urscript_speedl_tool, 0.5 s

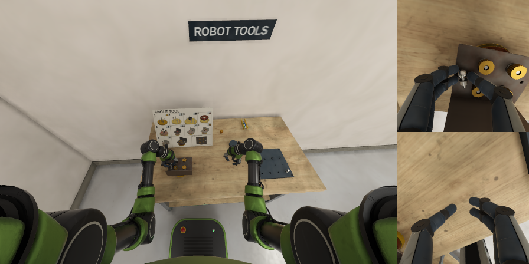R 218 809 393, 0 100 0, 92 0 -40, 23, tips 0 -20 146, 12 20 147, -12 20 147. L -184 819 375, 0 100 0, 99 0 13, 15, tips 0 17 145, 12 -16 147, -12 -16 147. Base. Head 0 52. Camera 887, 0 79 62, 100 0 0

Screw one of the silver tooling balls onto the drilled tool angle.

speedl(in_tool([0.000, 0.000, 0.000, 0.00, 0.00, 0.00]), a=5) # right
rq_move(209) # right
set_thumb([0.000, 0.000, 0.000]) # right
set_index([0.000, 0.000, 0.000]) # right
set_middle([0.000, 0.000, 0.000]) # right
speedl(in_tool([0.000, 0.000, 0.000, 0.00, 0.00, 0.00]), a=5) # left
rq_move(233) # left
set_thumb([0.000, -0.002, 0.001]) # left
set_index([0.000, 0.005, 0.001]) # left
set_middle([0.000, 0.003, 0.001]) # left
set_base([0.000, 0.000, 0.000])
set_head([0.00, 0.00])
